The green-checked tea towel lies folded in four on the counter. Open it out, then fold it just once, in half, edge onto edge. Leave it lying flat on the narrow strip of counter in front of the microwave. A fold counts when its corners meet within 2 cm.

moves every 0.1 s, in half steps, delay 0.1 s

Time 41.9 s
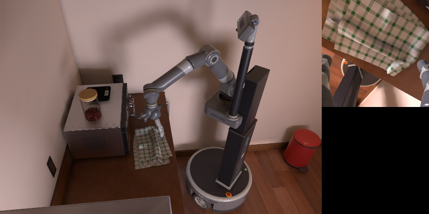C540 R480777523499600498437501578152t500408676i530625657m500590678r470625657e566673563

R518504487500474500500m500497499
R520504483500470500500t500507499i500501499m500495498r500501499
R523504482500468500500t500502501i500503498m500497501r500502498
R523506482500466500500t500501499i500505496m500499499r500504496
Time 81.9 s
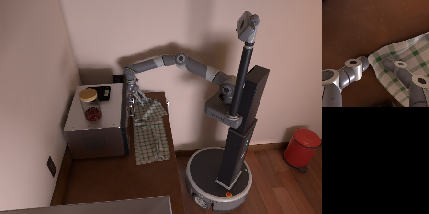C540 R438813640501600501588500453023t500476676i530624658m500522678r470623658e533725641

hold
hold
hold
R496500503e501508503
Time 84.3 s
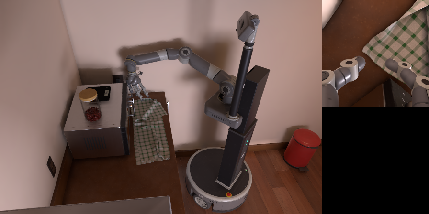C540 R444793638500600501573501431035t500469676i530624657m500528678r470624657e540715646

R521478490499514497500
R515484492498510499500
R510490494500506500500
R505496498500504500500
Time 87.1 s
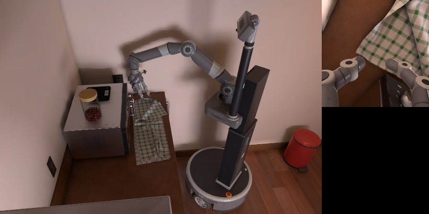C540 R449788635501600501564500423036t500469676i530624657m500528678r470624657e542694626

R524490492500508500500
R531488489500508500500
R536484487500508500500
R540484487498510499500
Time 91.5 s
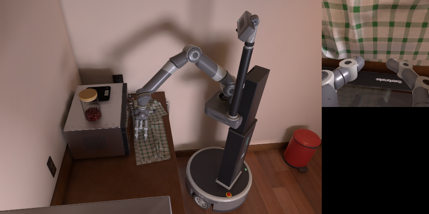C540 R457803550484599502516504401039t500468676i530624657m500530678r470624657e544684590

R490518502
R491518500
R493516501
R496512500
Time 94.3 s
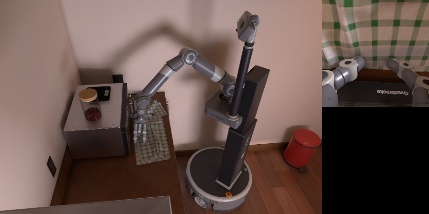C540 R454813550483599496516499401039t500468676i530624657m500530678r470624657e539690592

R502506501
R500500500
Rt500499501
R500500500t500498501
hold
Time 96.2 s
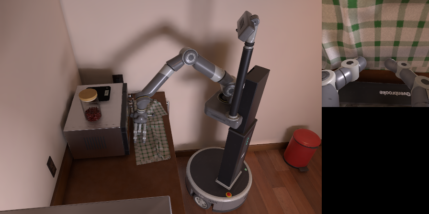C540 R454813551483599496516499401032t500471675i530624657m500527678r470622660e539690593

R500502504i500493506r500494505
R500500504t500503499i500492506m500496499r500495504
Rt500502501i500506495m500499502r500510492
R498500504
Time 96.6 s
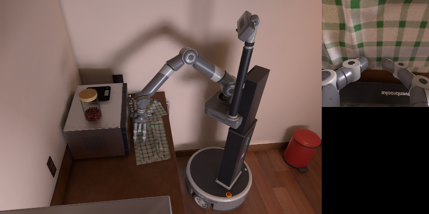C540 R454814552483599496516499401023t500475674i530618663m500521676r470614666e539690593

R500500504t500501502m500499502
Rt500502501m500496501
R500502504t500503501m500495500
Rt500504501m500495500
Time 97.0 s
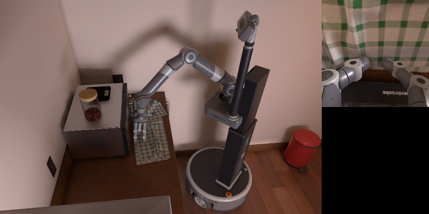C540 R454813553483599496516499401019t500477675i530624658m500519678r470624657e539690594

R500502504t500504501m500495500
R500502504t500504500
Rt500505500m500494500
R499502502t500505500m500494500
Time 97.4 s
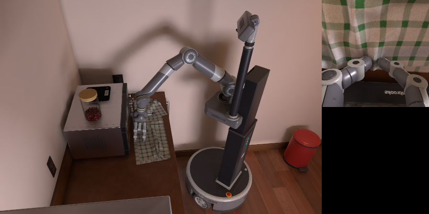C540 R454813554483599496516499401009t500482676i530624657m500514679r470625657e539690594

R499502502t500505500m500494499
Rt500505500m500493499
Rt500505500m500493499
Rt500503500
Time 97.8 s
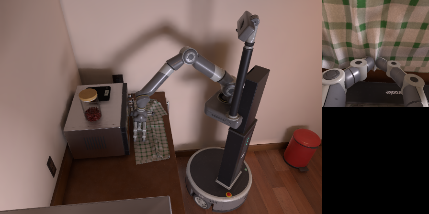C540 R454813554483599496516499401001t500486676i530624657m500510679r470625657e539690595

R500504500t500504498m500493497r500499501
R500504500t500508497i500496503m500488495r500495504
Ri500492506r500493506
Ri500492507r500493506
Ri500492506r500492506
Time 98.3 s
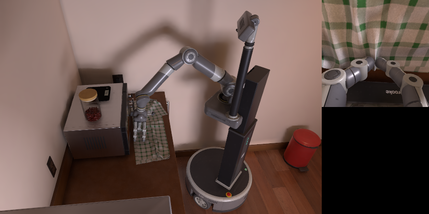C540 R454813554483599496516499401000t500486677i530620661m500509679r470621660e539690595

Ri500492506r500492506
Ri500494504r500492505
R500500500r500492505
R504498500i500504497r500493504
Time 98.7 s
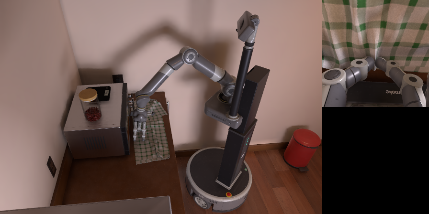C540 R454813554483599496516499401000t500486677i530607671m500509679r470612667e539690595

R507496499r500493504
R510490498498500499500r500494503
R512484499r500495503
R515482501
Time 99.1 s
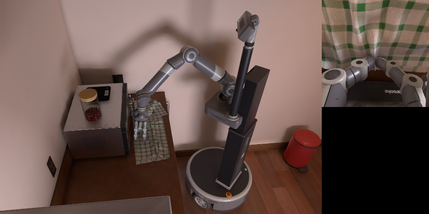C540 R456812554484599495516498401000t500486677i530606672m500509679r470602673e540688595

R515480501
R515478501
R514478503501500498500
R514480503
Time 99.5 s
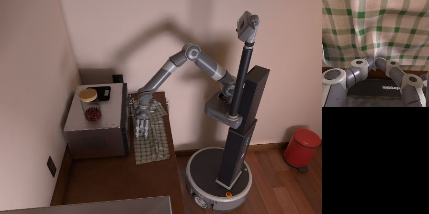C540 R459807554484599495516498401000t500486677i530606672m500509679r470600674e543685596

R512484504
R510490503
R506494501
hold
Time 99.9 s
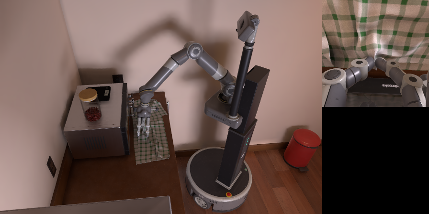C540 R461804555484599496516498401000t500486677i530606672m500509679r470600674e546682596

hold
hold
R504498500
R511496501
R519494503499500497500
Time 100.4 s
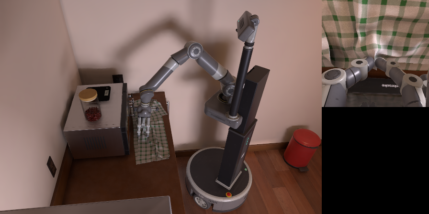C540 R462804555484599496516498401000t500486677i530606672m500509679r470600674e547681597

R528492503
R532490503501500498500
R538486504502500496500
R544486507503500495500
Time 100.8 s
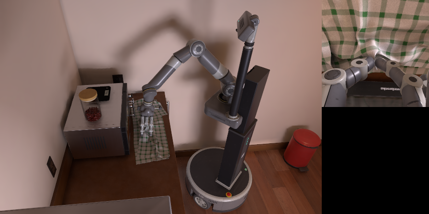C540 R468802555486599496516498401000t500486677i530606672m500509679r470600674e550678597

R547486509
R551486506503500495500
R553486502501500494500
R554488505501500494500
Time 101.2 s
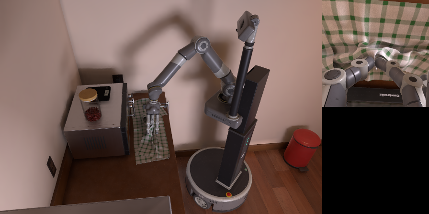C540 R479798557489599497516499401000t500486677i530606672m500509679r470600674e557672598

R556490509503500495500
R557490507503500495500
R555492506502500492500
R551494506502500492500
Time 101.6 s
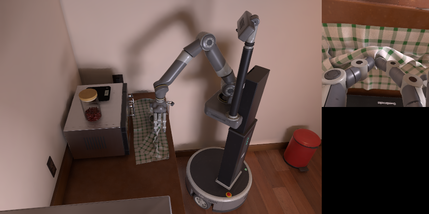C540 R490796558492600499516500401000t500486677i530606672m500509679r470600674e565667598

R548494507501500494500
R549496505501500494500
R551500506502500492500
R553504507502500492500
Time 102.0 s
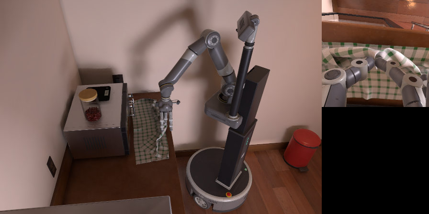C540 R503795559497600500516500401000t500486677i530606672m500509679r470600674e571663598

R553504507500500491500
R554504505501500489500
R553506507501500489500
R552506504501500489500
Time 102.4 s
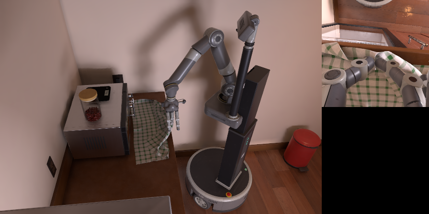C540 R515796561504600500517500401000t500486677i530606672m500509679r470600674e576661598

R554504505501500489500
R551506506501500489500
R546508506501500489500
R541510503500500491500
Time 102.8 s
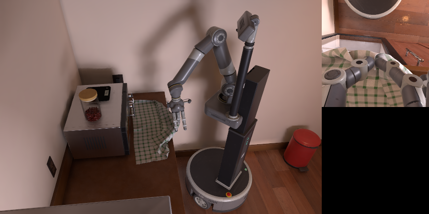C540 R526798562511599501517499401000t500486677i530606672m500509679r470600674e580660598

R538510501499500493500
R535512502499500493500
R529512504502500492500
R528516503502500492500
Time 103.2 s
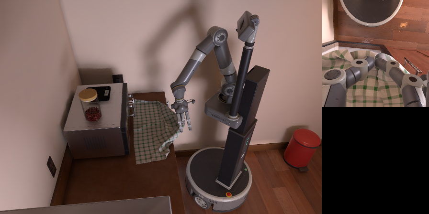C540 R535800562516599501516498401000t500486677i530606672m500509679r470600674e581659598

R529518501501500494500
R529520501501500494500
R527524500501500494500
R522526500499500493500
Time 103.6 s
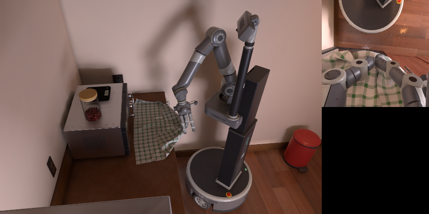C540 R541804563521598502516499401000t500486677i530606672m500509679r470600674e579660598

R522528500
R521526502500500496500
R521524502501500494500
R516522504
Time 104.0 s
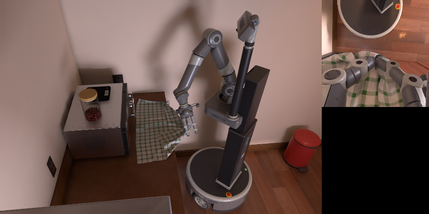C540 R545809563525597502516498401000t500486677i530606672m500509679r470600674e574662598

R516520504499500497500
R514516503499500497500
R509512500501500498500
R505508498501500498500
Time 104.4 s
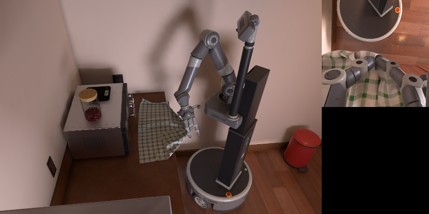C540 R549814564528596502516497401000t500486677i530606672m500509679r470600674e570664599

R504506500
hold
R502500501
hold
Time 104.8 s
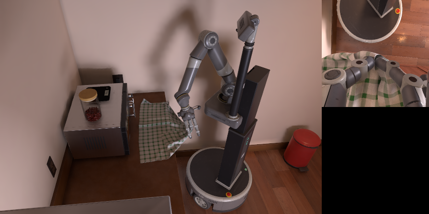C540 R550815564528596502516497401000t500486677i530606672m500509679r470600674e569665598

hold
hold
hold
hold
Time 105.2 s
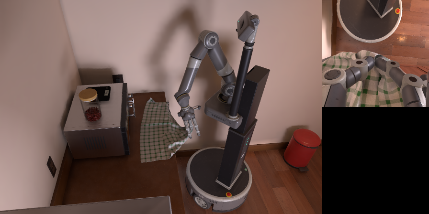C540 R550815563528596502516497401000t500486677i530606672m500509679r470600674e569665598

hold
hold
hold
hold
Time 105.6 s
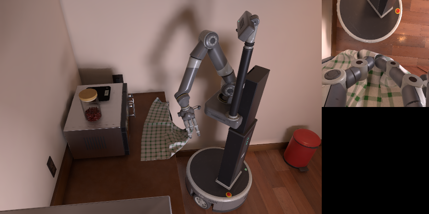C540 R550815563528596502516497401000t500486677i530606672m500509679r470600674e569665598

hold
hold
hold
hold
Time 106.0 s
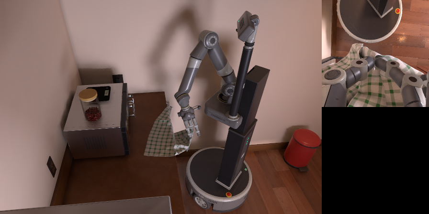C540 R550815563528596502516497401000t500486677i530606672m500509679r470600674e569665598

hold
hold
hold
hold
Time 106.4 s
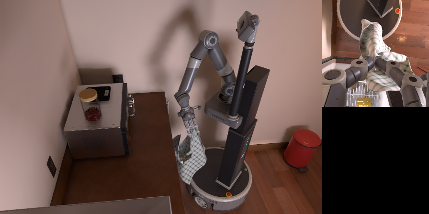C540 R550815563528596502516497401000t500486677i530606672m500509680r470600674e569665598

hold
Rm500491496
hold
hold
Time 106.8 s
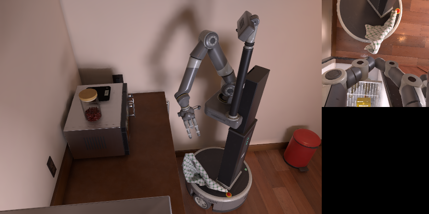C540 R550815563528596502516497401000t500488676i530606672m500507679r470600674e569665598

Rt500505498i500506496m500494497r500502499
Ri500508495r500504497
Ri500508494r500506497
Rm500492496r500504497
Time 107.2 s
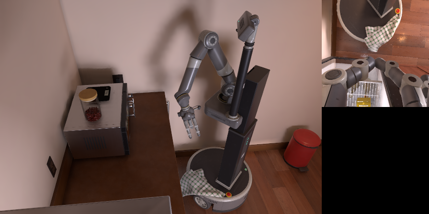C540 R550815563528596502516497401000t500488676i530610669m500507679r470602673e569665598

Rt500506498i500501499r500501500
Ri500495503r500497501
Ri500493505r500496502
Ri500493504
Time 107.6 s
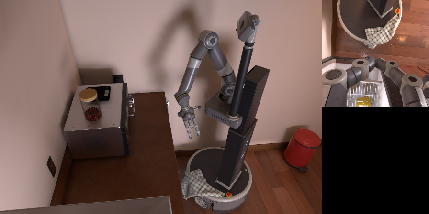C540 R550815563528596502516497401000t500489676i530611668m500507678r470604672e569665598

Ri500495503r500498501
Rt500505498
Ri500497502
hold
hold
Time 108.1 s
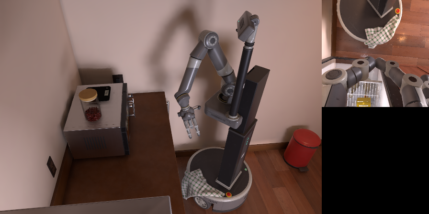C540 R550815563528596502516497401000t500489676i530604672m500508678r470601673e569665598

Ri500499500
hold
hold
Ri500498500
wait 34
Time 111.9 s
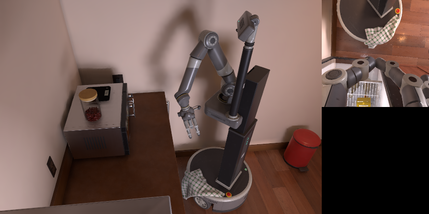C540 R550815563528596502516497401000t500489676i530600673m500508678r470601673e569665598

hold
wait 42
R501502498500502500500i500501500
R501504498501504503500t500503498i500506497m500494497r500505498
R501506494500508504500t500495499i500512493m500505499r500514491
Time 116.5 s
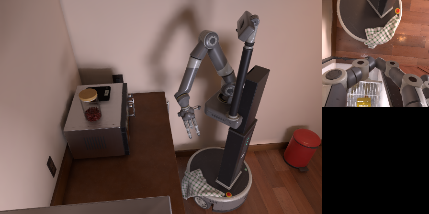C540 R550815563528596502516497401000t500489676i530600673m500508678r470601673e569665598

R501508489502512505500t500498500i500520487m500503500r500519487
R502512488503514508500t500490500m500512500r500516489
R501516485502518510500t500496500i500511492m500505500r500512491
R501520480502520510500t500489500i500507494m500512500r500506495
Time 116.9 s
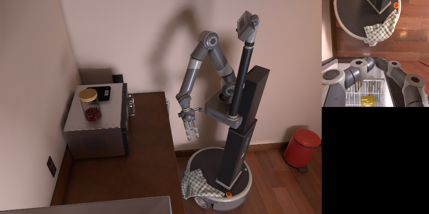C540 R550818561524597501507499400003t500486676i530618662m500512678r470618662e569665596

R502520479501522512500t500497500m500503500
R503522477503524513500t500489500m500510500
R503524477503526513500t500496500m500503500r500503497
R503526477503526513500t500488500m500511500
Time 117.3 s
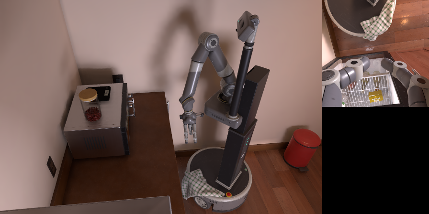C540 R550823556516599499490501401020t500478676i530624657m500521678r470622660e568665591

R503528477503526513500t500496500m500503500
R503528477501528512500t500489500m500511500
R501528476502528510500t500497500m500503500
R503528477503528508500t500491500m500509500
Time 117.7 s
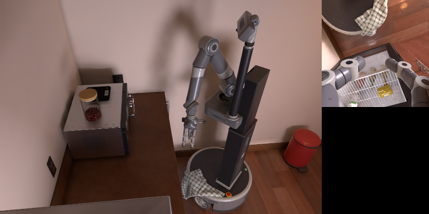C540 R549829551508600499469501405036t500469676i530625657m500529678r470622659e567667581

R505526478503526508500t500497500m500503500
R506524480501526507500t500492500m500508500
R505526482500524504500
R503526486501524503500
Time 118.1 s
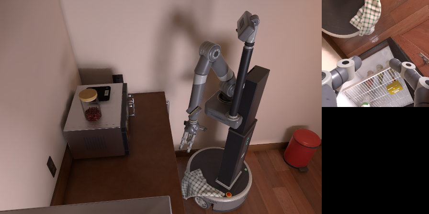C540 R550835546502600499449500414050t500462676i530625657m500536678r470622659e567670568

R503526486500524500500
R504530484500526500500
R506534485500528500500
R506536483499528502500
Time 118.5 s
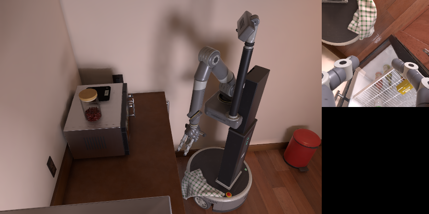C540 R550841543502600500434501425059t500458676i530625657m500540678r470622659e565675559

R506538483499530502500
R506538483500530500500
R506536483500530500500
R506536483500532500500
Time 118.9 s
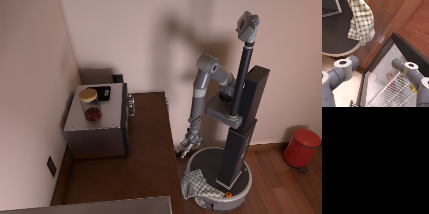C540 R551850539501600499418501443059t500458676i530625657m500540678r470622659e562682550

R507538481499532502500
R509540482499532502500
R510540485500530500500
R509538487500530500500
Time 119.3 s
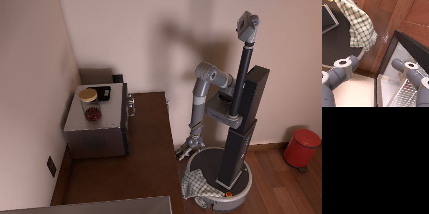C540 R552858535501600499408500462059t500458676i530625657m500540678r470622659e560690542

R509538487497530501500
R507536486497528501500
R505532487500526500500
R505530487500524500500
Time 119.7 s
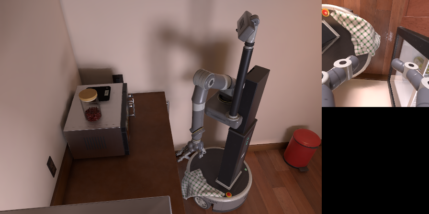C540 R553867532500600499401500487059t500458676i530625657m500540678r470622659e557699537

R504528488500522500500
R504526493500520500500
R504524493499518502500
R504518493499514502500
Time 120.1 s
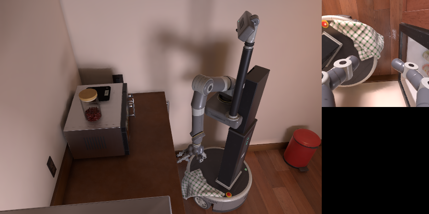C540 R554874530501600499400501505059t500458676i530625657m500540678r470622659e555705534

R503512495500512500500
R502508496498508499500
R500506496
R499504497500502500500
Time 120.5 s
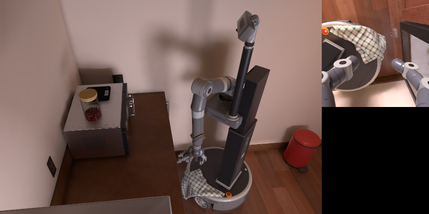C540 R555877529500600499401500515059t500458676i530625657m500540678r470622659e554708532

hold
hold
hold
hold
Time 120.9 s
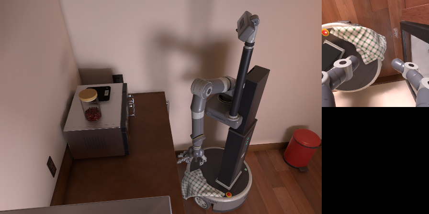C540 R554878529500600499401500516059t500458676i530625657m500540678r470622659e554709532

R502508501e499510502
R502522501e499522502
R500532500e500532500
R500540500e498540499
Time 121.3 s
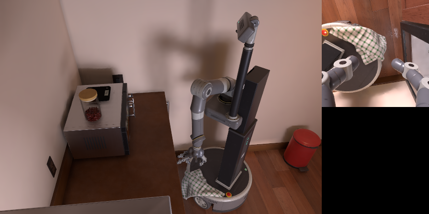C540 R555880529500600499401500515059t500458676i530625657m500540678r470622659e554712532

R500548500e496548498
R500550500e496550500
R499546502e497546501
R499542502e500542500
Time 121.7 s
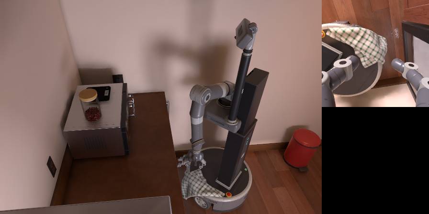C540 R554890529500600499401500515059t500458676i530625657m500540678r470622659e553722532

R500540500e500540500
R500538500e500538500
R500536500e502536501
R502540501e500542500
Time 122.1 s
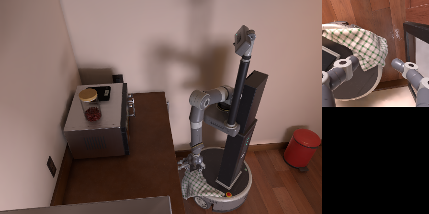C540 R554899529500600499401500515059t500458676i530625657m500540678r470622659e553731532

R502540501e500540500
R500540500e500540500
R500540500e500540500
R500540500e500540500
